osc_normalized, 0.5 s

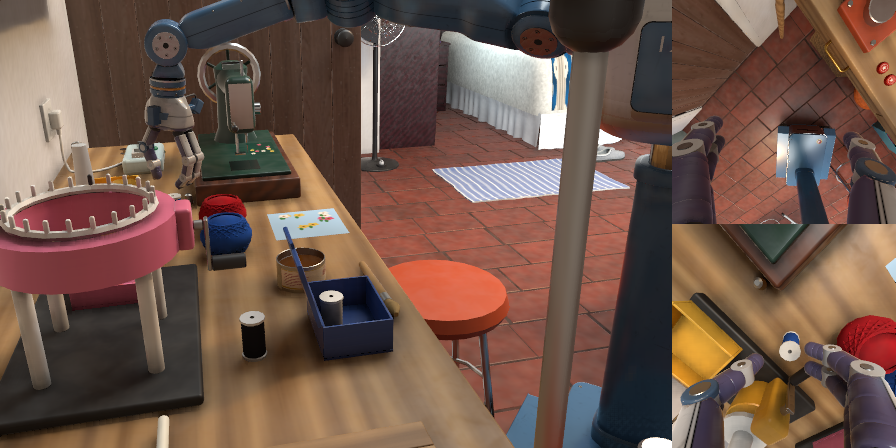R 367 -800 90, 3 -9 -100, -9 99 -10, 44, tips 0 -31 146, 12 30 147, -12 30 147. L 659 225 204, 0 0 -100, 0 -100 0, 126, tips 0 75 145, 12 -74 147, -12 -74 147. Camera 1126 38 424, -78 -50 -37, -53 85 -2

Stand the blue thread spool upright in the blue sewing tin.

[0.008, 0.016, -0.043, -0.016, -0.003, 0.002, 0.31, 0.000, 0.000, 0.000, 0.000, 0.000, 0.000, 0.000, 0.000, 0.000, 0.000, 0.000, 0.000, 0.000, 0.000, 0.000, -1.00, 0.000, 0.000, 0.000, 0.000, 0.000, 0.000, 0.000, 0.000, 0.000]
